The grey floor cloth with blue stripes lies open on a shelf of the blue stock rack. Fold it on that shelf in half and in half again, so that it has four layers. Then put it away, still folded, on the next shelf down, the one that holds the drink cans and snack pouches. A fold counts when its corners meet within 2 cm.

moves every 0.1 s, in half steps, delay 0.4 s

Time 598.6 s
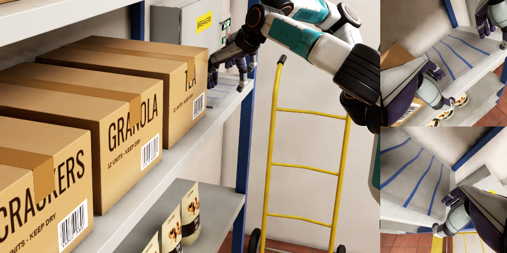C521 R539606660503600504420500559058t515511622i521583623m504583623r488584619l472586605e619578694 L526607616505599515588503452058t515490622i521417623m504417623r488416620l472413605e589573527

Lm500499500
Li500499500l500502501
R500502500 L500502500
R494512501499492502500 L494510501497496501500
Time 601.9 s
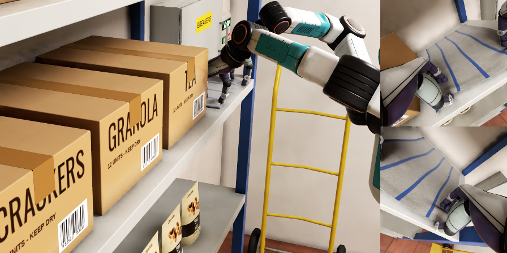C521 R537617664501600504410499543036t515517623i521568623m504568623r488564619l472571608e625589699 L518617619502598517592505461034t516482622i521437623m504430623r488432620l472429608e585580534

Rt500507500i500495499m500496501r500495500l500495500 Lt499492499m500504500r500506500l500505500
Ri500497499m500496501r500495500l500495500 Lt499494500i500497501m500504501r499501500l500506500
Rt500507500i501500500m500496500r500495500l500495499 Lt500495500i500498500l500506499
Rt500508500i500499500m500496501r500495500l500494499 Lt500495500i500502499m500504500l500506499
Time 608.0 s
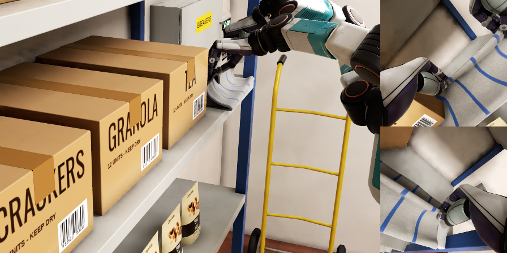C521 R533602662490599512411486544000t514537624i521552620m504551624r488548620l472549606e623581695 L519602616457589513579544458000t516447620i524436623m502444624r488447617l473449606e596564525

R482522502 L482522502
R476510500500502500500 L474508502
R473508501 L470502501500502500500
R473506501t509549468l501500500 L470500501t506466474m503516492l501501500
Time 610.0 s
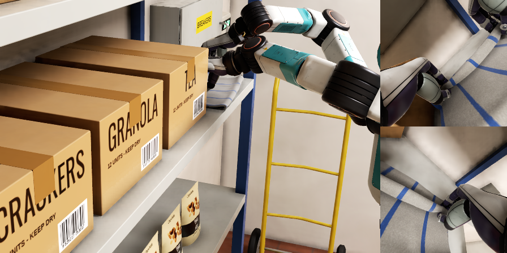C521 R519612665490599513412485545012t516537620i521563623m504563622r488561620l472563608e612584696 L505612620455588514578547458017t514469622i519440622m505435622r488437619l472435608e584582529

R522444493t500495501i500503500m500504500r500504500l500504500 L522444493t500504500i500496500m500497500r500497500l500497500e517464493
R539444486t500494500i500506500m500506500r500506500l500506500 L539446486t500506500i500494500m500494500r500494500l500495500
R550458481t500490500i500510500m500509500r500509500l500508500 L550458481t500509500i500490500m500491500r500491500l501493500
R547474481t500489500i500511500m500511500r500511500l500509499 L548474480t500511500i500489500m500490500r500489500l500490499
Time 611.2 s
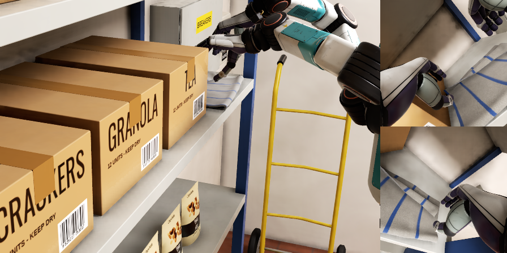C521 R530597661490599513412485545049t515516622i521579623m504580623r487580620l472581607e617579695 L515597616455588514578547458049t515484622i521421623m504420623r488420619l472419607e590572522

hold
hold
hold
hold
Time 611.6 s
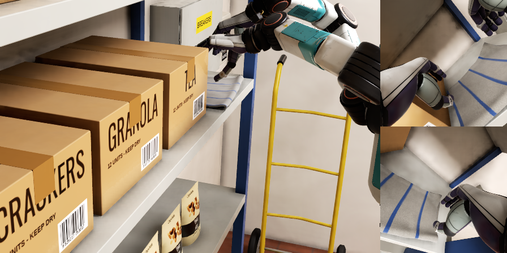C521 R530597661490599513412485545049t515516622i521579623m504580623r487580620l472581606e617579695 L515597616455588514578547458049t515484622i521421623m504420623r488420619l472419606e590572522

R495502507505502493500t500497500i500503500m500503500r500503500l500503499
R487504515509502484500t500499500i500501500m500501500r500501500l500501500
R478512521514502476500t500496500i500504500m500504500r500504500l500504499
R475520526518502471500t500498500i500502500m500502500r500502500l500502500
R471536536518500471500t500495500i500505500m500505500r500505500l500505499
R470550540515500474500t500492500i500507500m500507500r500507500l500506498
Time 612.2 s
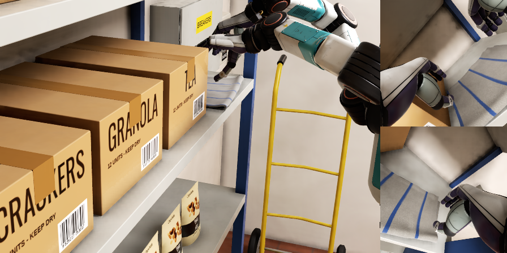C521 R530597662492599514412486546050t515515622i521580623m504581623r487581620l472582606e616578694 L516597616455588514578547458049t515484622i521421623m504420623r488420619l472419606e590572522

R476562535510500485500t500490500i500509499m500509500r500510500l500508497
R483564525t500491500i500508499m500508500r500508500l500507497
R494552513
R499536504500500500500
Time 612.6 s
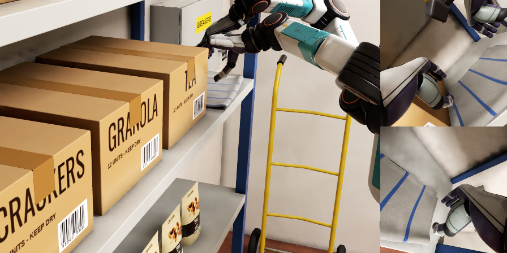C521 R525602668512596526411499546058t515512622i521584623m504584623r487584620l472586605e608573690 L515597615455588514578547458049t515484622i521421623m504420623r488420619l472419606e590572522

R501518498
hold
Rt501500500
R500504500
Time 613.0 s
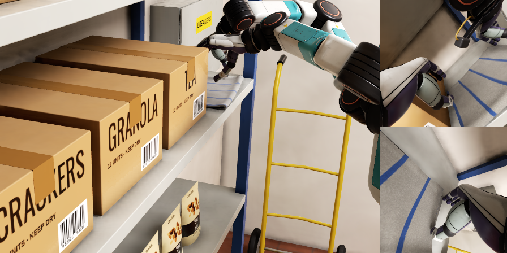C521 R521615674519593530411503546078t515501622i521594622m504594623r487594620l472594602e604576692 L515597616455588514578547458049t515484622i521421623m504420623r488420619l472419606e590572522

Rt502498500i501502500m500502500r500502499l500501500
R503504499t502497500
R503504499498498499500i502502500r500502500
R506504499498496499500t502495500i502504499m500503500r500503500l500502499
R506504499m500502500r500502500l500501499
R506504499499498497500t502493500i502506499m500504500r500503500l500503499
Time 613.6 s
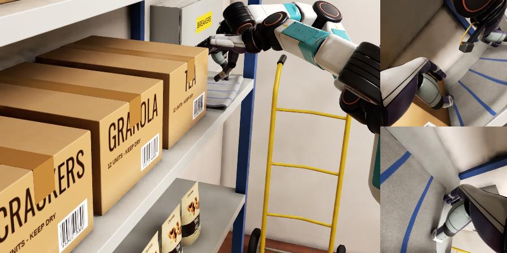C521 R521617674519593530411503546079t514501622i520594622m504595623r487595620l472595602e604577692 L516597615455588514578547458049t515484622i521421623m504420623r488420619l472419606e590572522

R506504499m500502500r500501500l500501499
R506504499501498498500t502491499i502506498m500504500r500504500l500503499
R506504499t501492499i502506498
R504504498498498499500
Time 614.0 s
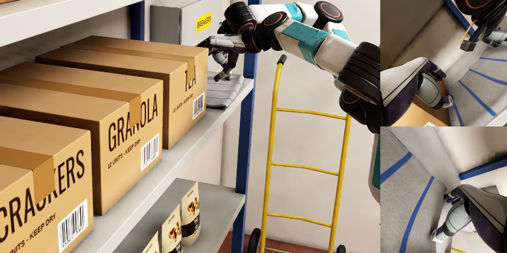C521 R522617674518594530410503544084t515498622i521597621m504598623r487598619l472596601e605577692 L516597616455588514578547458049t515484622i521421623m504420623r488420619l472419606e590572522

hold
Rt500499500i501502499r500499500
Rt500510502i500496501m500498500r500495500l500497502
R500500500t500520502i499492502m500495500
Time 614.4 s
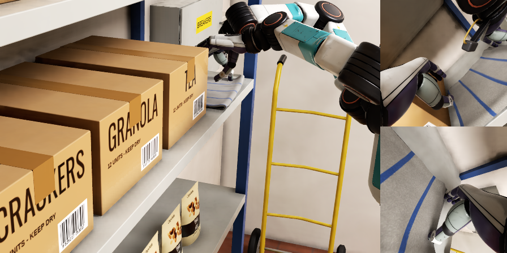C521 R522617674519593531410503543093t516492622i521601620m504602623r487602619l472599600e606577692 L516597615455588514578547458049t515484622i521421623m504420623r488420619l472419606e590572522

R502482501t501528501i499487503m500493500
R503462502t502527500i500487503m500493501 L503500499
R504458498498504503500t501520497i500486503m500489500r500496500l500497501 L512498496501500498500
R505464489495510507500t500508497m500490499r500495500l500496502 L521496490501500496500
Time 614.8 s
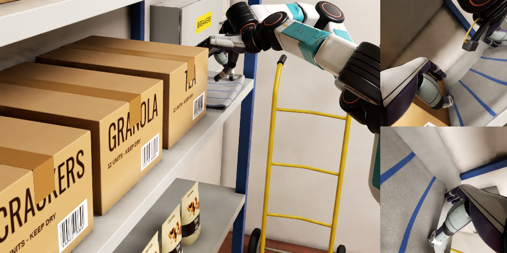C521 R523617674519593531410504543093t515492622i522602619m504602623r487601619l472599600e606577693 L516597615455588514578547458049t515484622i521421623m504420623r488420619l472419606e590572522

R509474484493514510500t500496499i500498500m500496499r500497500l500498501 L526494487501498496500e512484486
R508480481492514512500t499485501i500505500m500501500r500497500l500498501 L532494486501498496500e519474486
R510484482492516512500t499477501i500512498m500508500r500502500l500501499 L536496486500498493500e520476485
R510486482492518512500t499487500i500505499m500502500r500497500l500497501 L536494486501498491500e517480483
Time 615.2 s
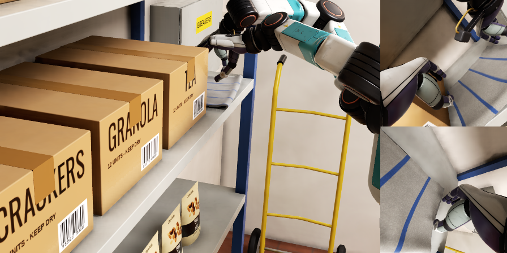C521 R523611674518594529410504544053t516522623i521587623m504593624r487597619l472596601e606576692 L516597615455588515578546458049t515484622i521421623m504420623r488420619l472419606e590572522

R506488480491520513500t500490499i500504499m500503500r500501500l500501500 L536494483501498491500e521474483
R508488478491522513500t500498499m501500500r500499500l500499500 L537492482500498493500e530466484
R509490480493522514500i500501500m500501500 L540492481500498490500e527472482
R511490481493524514500t500501500i500498501m500498500r500498500l500501500 L540490481500498490500
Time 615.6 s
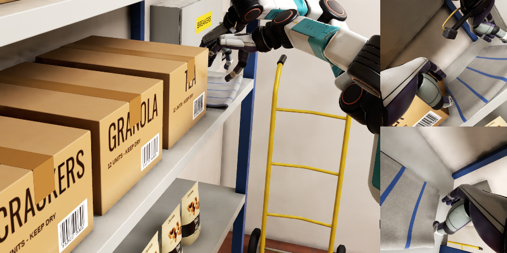C521 R524606670514597522416500554063t515511623i521589623m504590623r487593619l472593603e607574691 L523596612459590514580543459049t515484622i521421623m504420623r488420619l472419606e594567518

R509492484494528513500t500502501i500495501m500499500r500497500l500498501 L535490481500498490500
R504496488495532511500t501509500i500491501m500497500r500496500l500497502 L529488479500498490500
R502498494496534509500t500502500i500499500l500502499e497464473 L520484475497498491500
R501498498497534505500t500502500i500499500m500496500r500496500l500501500e503448461 L512480469496500492500
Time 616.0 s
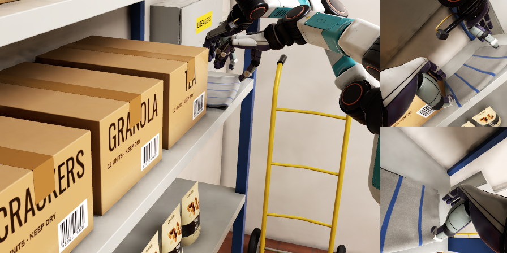C521 R526604665506599514426495567074t515503622i521592622m504592623r487593619l472592603e607572690 L531595609464592514584538461049t515484622i521421623m504420623r488420619l472419606e599561514

R502498501498536503500t500506500i500496500l500498501 L507476459496500492500
R499500502498536503500t500498500i500498500m500499500r500499500l500499500 L500474447497500491500
R496502502498536503500t500501500i500499500m500497500r500498500l500497501 L493472439497500491500
R495502504498536503500t500504500i500497500r500497500l500495502 L488470433496500492500
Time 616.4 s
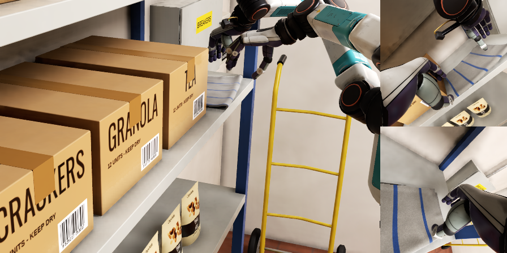C521 R526603662501600510444492582064t515509622i521586623m504590623r487589619l472591604e607567686 L538592604471595513587532462049t515484622i521421623m504420623r488420619l472419606e602559510

R497502505498536503500t501518498i500490500m500494499 L486466425496500492500e515504461
R494504505496536502500t500500499i500499500m500498500r500498500l501500500 L483464415497500493500
R493506507497536501500t500496500i500502500l500499500 L479462410497500493500
R489506509497534501500t499493501m500500501r500499500l500498501 L474462407497500493500
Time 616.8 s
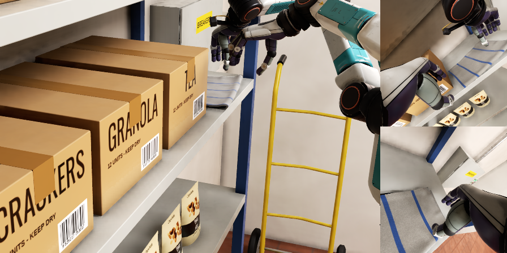C521 R526603663500600507469493595062t515509622i521584623m504587623r487587619l472591604e604560679 L538587593477597511588525461049t515484622i521421623m504420623r488420619l472419606e604560503

R486508513494534501500m500499500 L472460407496500495500
R486510513494532501500 L472460410496500495500
R489508512496528502500 L476466422496500495500e505504489
R490506510496520502500 L479476442e505500493
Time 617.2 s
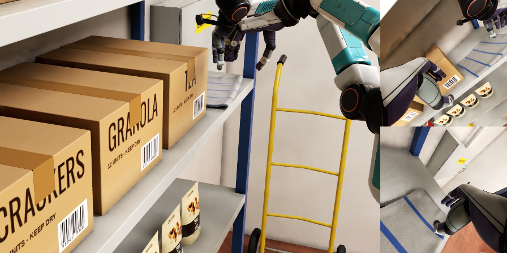C521 R525604664500600505496495600053t515515621i521581623m504583623r487584619l472587605e598557675 L535579575482598508590520460049t515484622i521421623m504420623r488420619l472419606e607562494

R495504507497510501500 L490486469
hold
hold
L502498501
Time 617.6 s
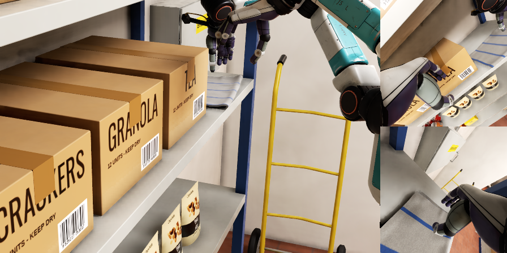C521 R522606666500600501520499598055t515513622i521582623m504582623r487583619l472584606e593556672 L529571555486599506590515459049t515484622i521421623m504420623r488420619l472419606e608565489

hold
hold
R503496499500492500500t500499500i500501500m500501500r500501500l500501500
R506496499499482497500t500498500i500502500m500502500r500502500l500502499
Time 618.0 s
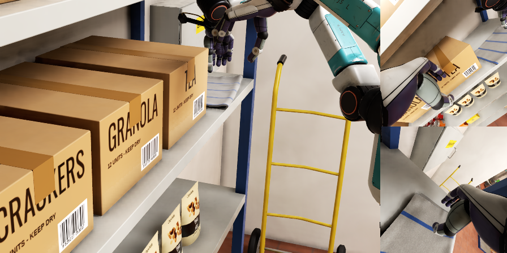C521 R521607667500600500525500597055t515513622i521582623m504582623r487583619l472584606e591557671 L527570551486599506590515459049t515484622i521421623m504420623r488420619l472419606e608565488

R508496498499474497500i500503500m500503500
R508494498499468497500i500502500m500502500e524504514
R507494497499464494500t500497500i500502500m500502500r500502500l500502499
R505496496500464493500t500498500
R503498499500466493500t500497500i500502500m500503500r500503500l500502499
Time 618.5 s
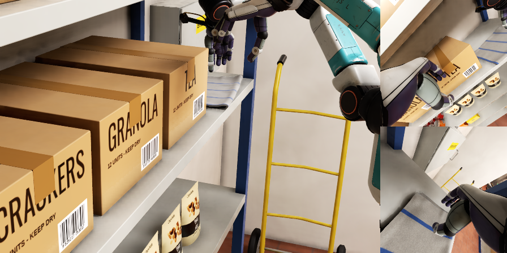C521 R521607667501600500518500598056t515512622i521583623m504583623r487584619l472585606e593557672 L527570551486599506590515460049t515484622i521421623m504420623r488420619l472419606e608565488

R502498501501466491500t500499500m500502500r500501500
R503500499503466492500t500497500i500502500m500503500r500502500l500502499
R503500499503466492500t500498500m500501500
R500500500502466490500t500498500i500502500m500502500r500502500
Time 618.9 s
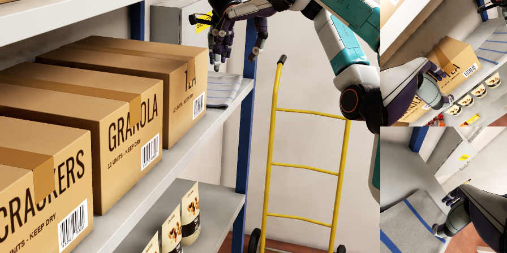C521 R523606666505600501492500600062t515509622i521586623m504586623r487586619l472587605e597558676 L528570551486599506590515460049t515484622i521421623m504420623r488420619l472419606e608565488

R499500502505466489500
R497500505506468487500t500498500i500502500m500502500r500502500l500501499
R495502507507470486500i500501500m500501500l500501500
R494504508509472484500i500502500m500502500r500502500l500502499
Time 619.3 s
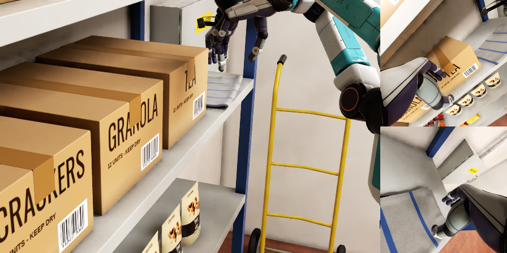C521 R523606666511599504467500594067t515507622i521588623m504588623r487588619l472589604e600561680 L527570551486599506590515460049t515484622i521421623m504420623r488420619l472419606e608565488

R493504510509472484500i500501500m500501500l500501500
R492506512509474487500t501499500i500501500m500501500l500501500
R493506514511474488500i500501500m500501500r500501500
R493508514511472488500
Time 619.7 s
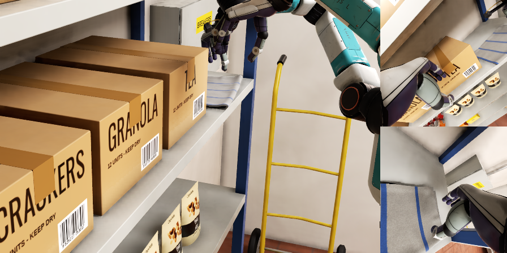C521 R523606667519597512444500583070t514505622i521590623m504590623r487590619l472590604e600563681 L527570551486599506590515460049t515484622i521421623m504420623r488420619l472419606e608565488

R493510514508472491500
R493512514506470495500
R494512515505470496500
R494522515501474498500
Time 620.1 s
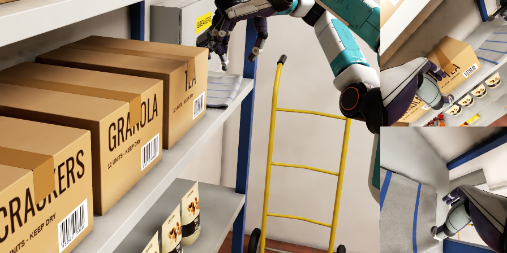C521 R521607670526594524429502570073t515504622i521591622m504591623r487592619l472592603e599564682 L527570551486599506590515460049t515484622i521421623m504420623r488420619l472419606e608565488

R494530513500480500500
R497534508500488500500
R501530503t500499500i500501500m500501500r500501500l500501499
R503516499500498500500t500497500i500503500m500503500r500503500l500502499
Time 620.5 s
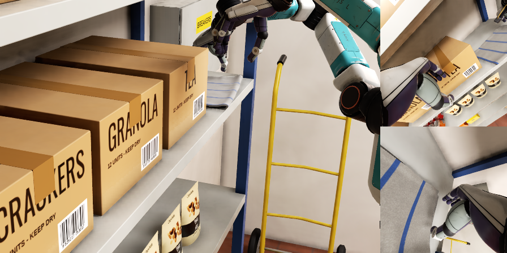C521 R519610674524591535415502552073t515504622i521591622m504592623r487592619l472592603e601568686 L527570551486599506590515460049t515484622i521421623m504420623r488420619l472419606e608565488

R506506499t500498500i500501500m500501500r500501500
R506506502498498499500t501495500i501505499m500504500r500504500l500503499
R509504501498496499500t501497500i501502500m500501500r500501500l500501500
R509504501t502493499i502505499m500504500r500504500l500503499
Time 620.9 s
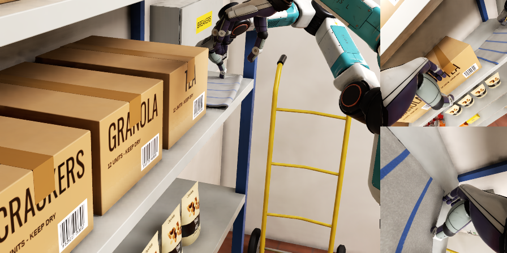C521 R518617676521591537410503543074t515503622i521592622m504592623r487592619l472592603e603573689 L527570551486599506590515460049t515484622i521421623m504420623r488420619l472419606e608565488

R507504500501498498500t502495499i501503499m500501500r500501500l500501500
R506504502499498497500t502491499i501505498m500504500r500504500l500503498
R506504502498496499500t502493500i501504499m500502500r500502500l500502499
R509504501t502490500i502507498m500505500r500505500l500504498
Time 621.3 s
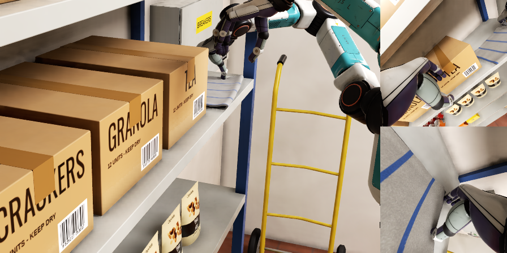C521 R519617676519591537409503541079t514501622i520595621m504595623r487596620l472595602e604573690 L528570551486599506590515460049t515484622i521421623m504420623r488420619l472419606e609565488

R510502502500498500500t501491499i502507498m500505500 L503498502
R504494498502498504500t501492499i502506498r500504500 L501500498
R501484496505500511500t500499500i500501500m500501500r501500500e515488496 L498500496
R503472495502502511500t500507501m500498500r501497500l500498501
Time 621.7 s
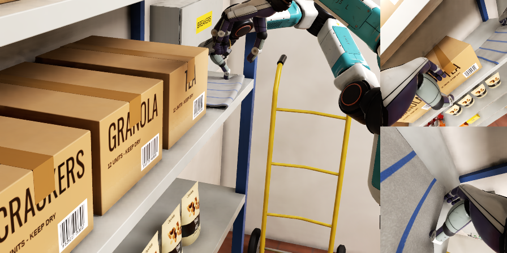C521 R520617676519591538408503539088t515495622i521598620m504598623r487599620l472597601e606574690 L527570551486599506590515459049t515484622i521421623m504420623r488420619l472419606e608565489

R505466493498504506500t500520503i499492503m500495501r500495500l500497502
R504466491492508504500t501534501i499485504m500491501
R502472487489512505500t502547495i499476504m500486501r500497500l500498501
R501482491t499490498i500502499m500501499r500499500l501500500
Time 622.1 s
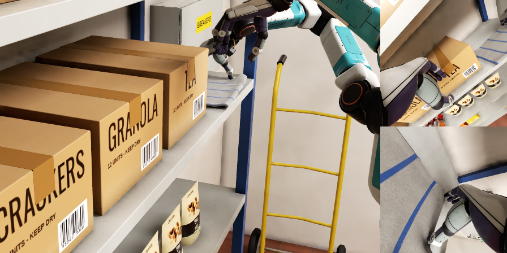C521 R521616676515591539408499538093t515488621i523605619m504603623r487603620l472600599e608573690 L527570552486599506590515460049t515484622i521421623m504420623r488420619l472419606e608565488

Rt499478499i500506499m500502499r500497500l500498501
Rt499470500i500512498m500507499r500501500l500501500
hold
hold
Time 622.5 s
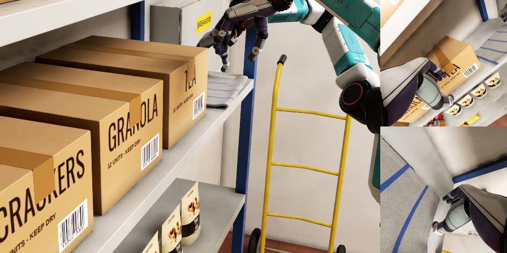C521 R521609673513593534410497543054t516522623i521589623m504593624r487598620l472597601e609571689 L527570551486599506590515460049t515484622i521421623m504420623r488420619l472419606e608565488

R502498497498508503500t500499500i500499500m500499500r500500499l500499500
R506496492494516505500t500501500r500499500
R508494488493522507500t500503500m500499500r500498500l500498501
R508492488492526509500t500517500i500491502m500494500r500496500l500498501
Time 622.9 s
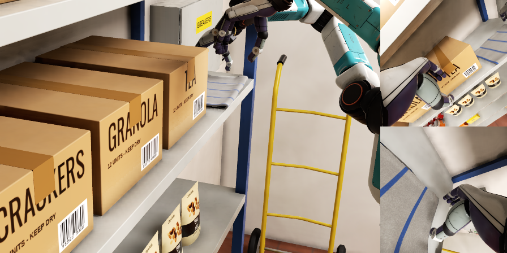C521 R522608673513593534410497544083t515499622i521597621m504597623r487598620l472597601e608570689 L527570551486599506590515460049t515484622i521421623m504420623r488420619l472419606e608565488

R508494488492530512500t500501500i500498501m500497500r500497500l500504498
R508494488492532512500t500499500i500496501m500499500r500497500l500502499
R508494488493532510500t500496499i500501500m500499500r500498500l500497502
R507494490493532510500t500499499i500499500r500498500l500502499
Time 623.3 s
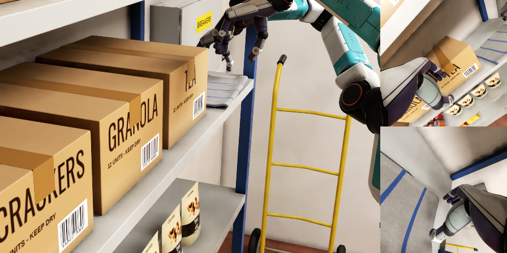C521 R522607671513595529416495554083t515499622i521596621m504597623r487597619l472596601e608569688 L527570551486599506590515460049t515484622i521421623m504420623r488420619l472419606e608565488

R505498493494532508500t500501500i500498500m500499500r500498500l500501500
R503498495494532508500t500512500i500492501m500496500r500497500l500499500
R504498498494532508500t500502500i500499500m500497500
R502498501495532507500t500503500i500496501m500499500r500497500l500496502
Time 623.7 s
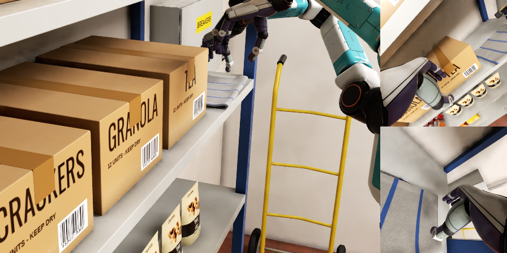C521 R524606668511597520431493572075t515503622i521591622m504594623r488593619l472596601e606566685 L527570551486599506590515460049t515484622i521421623m504420623r488420619l472419606e608565488

R502498501495532507500t500511500i500493501m500496500l500495502
R502498501497532508500t500499500i500499500m500497500r500497500l500504498
R502500501497532505500t500499500i500501500m500499500l500503499
R502500501497532505500t500506499i500496500m500497500r500497500l500501500
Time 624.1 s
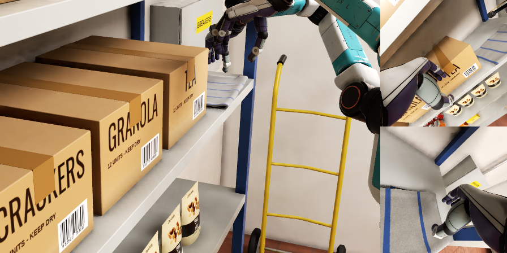C521 R525606667508599513451492587064t515509622i521586623m504590623r488591619l472595602e604563683 L527570551486599506590515460049t515484622i521421623m504420623r488420619l472419606e608565488

R499500502495532507500t500499500i500501500m500498500l501500500
R499500502495534507500t500503500i500501500m500497500r500498500l500498501
R501500503497534505500t501514498i500495500m500494499l500496502
R501500503497532505500t500499500i500501500m500498500r500498500l500498501
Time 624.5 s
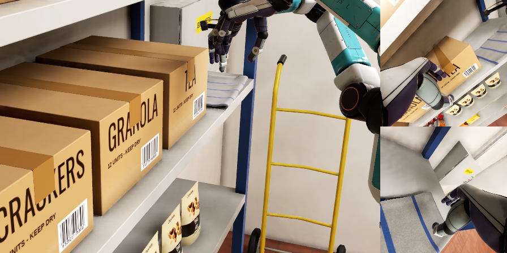C521 R525606667506599509475493597061t515511622i521585623m504588623r488588619l472596601e600561679 L527570551486599506590515460049t515484622i521421623m504420623r488420619l472419606e608565488

R499500502497532505500i500501499m500499500l500496501
R498502503497530505500t500495500i500504499m500499500r500498500l500495502
R499502504496526502500t501510498i500497500m500496499l500493502
R501500503496520502500t500498500i500499500m501500500l500502499
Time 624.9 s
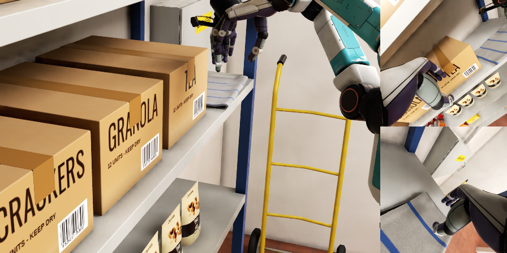C521 R524606667503600504500496600052t515517622i521583624m504584623r488585619l472593603e597559676 L527570551486599506590515460049t515484622i521421623m504420623r488420619l472419606e608565488

R500500500499510502500m500501500l500497501
hold
R500498500500500500500t500497500l500497501
Rl500498500
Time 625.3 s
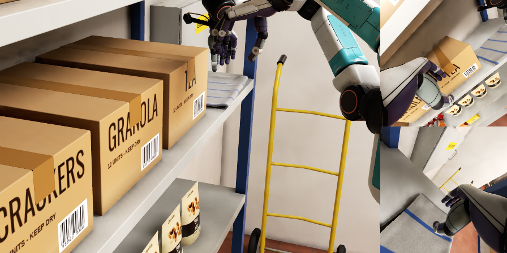C521 R524607668501600501523499597050t516517621i521583623m504581623r488583619l472587605e594558674 L527570551486599506590515460049t515484622i521421623m504420623r488420619l472419606e608565488

R502502501
R505516511496500502500e509504508
R507532517493500503500l501498501e515504510
R506538516e512498504
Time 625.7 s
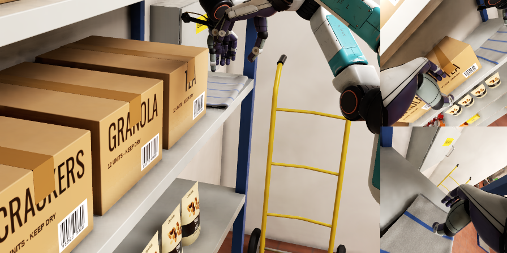C521 R524607668500600500528500596055t515513622i521583623m504582623r488583619l472585606e593558673 L527570551486599506590515460049t515484622i521421623m504420623r488420619l472419606e608565488

R504538508e504498501
R502532501l500502500
R500524500
R502512501
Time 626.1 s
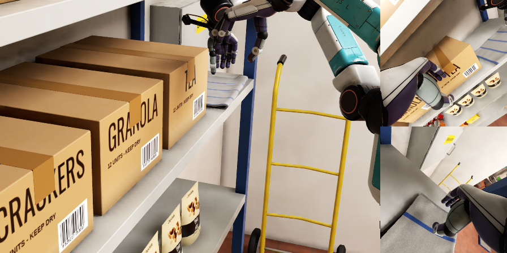C521 R524610670499600498528503596055t515513622i521583623m504582623r488583619l472584606e595558675 L527570551486599506590515460049t515484622i521421623m504420623r488420619l472419606e608565488

hold
hold
hold
Rt500502500i500496500m500497500r500496500l500497501
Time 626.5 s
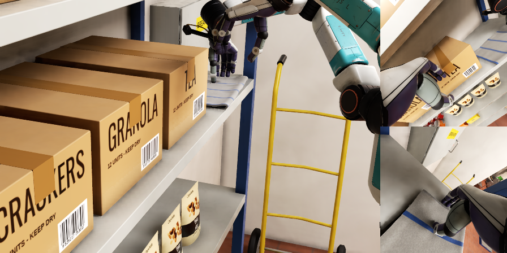C521 R524617671499600497528503596055t515513622i521583623m504582623r488583619l473584606e595559675 L527570551486599506590515460049t515484622i521421623m504420623r488420619l472419606e608565488

Rt500504500i500495500m500496500r500495500l500495501
Ri500495500m500495500r500495500
Ri500495500m500496500r500495500l500496501
R501508503501500498500i500495500m500496500r500495500l500499500
Rt500499500i500495500m500496500r500495500l500498500
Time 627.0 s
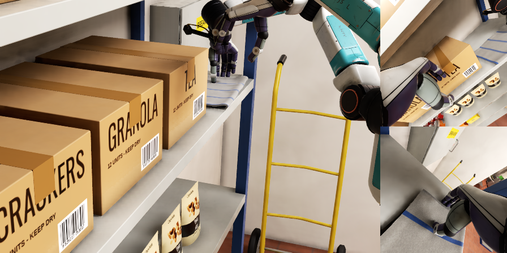C521 R525617671498600496528504596054t515513622i521582623m504582623r488582619l472584606e595559676 L528570551486599506590515460049t515484622i521421623m504420623r488420619l472419606e608565488

Ri500495500m500496500r500495500l500495501
Ri500495500m500496500r500495500l500495501
Ri500495500m500496500r500495500l500493501
Rt500499500i500495500m500496500r500495500
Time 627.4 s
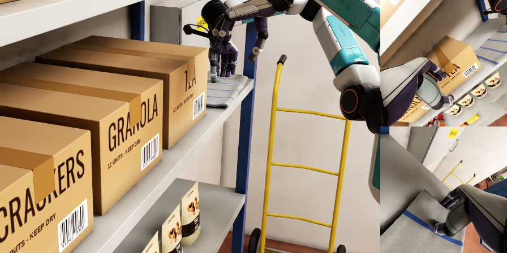C521 R525617671498600496528504596046t515515622i521575623m504576623r488576619l472579607e595559676 L528570551486599506590515460049t515484622i521421623m504420623r488420619l472419606e608565488

Ri500495500m500496501r500495500
Rt500498501i500494500m500496501r500495500
Ri500494499m500495500r500495500
R500506500i500494499m500494500r500495500
